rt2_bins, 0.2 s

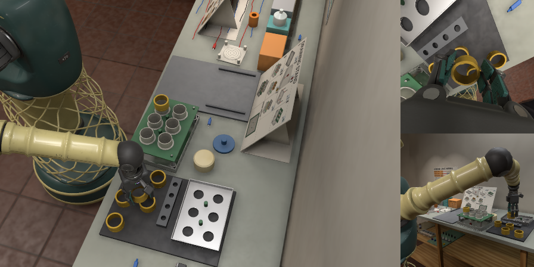R 828 -298 146, 1 0 -100, -51 -86 0, 56. Camera 1346 -692 1354, -33 48 -82, 83 56 -1

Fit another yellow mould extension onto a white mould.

0 112 157 143 128 128 128 149
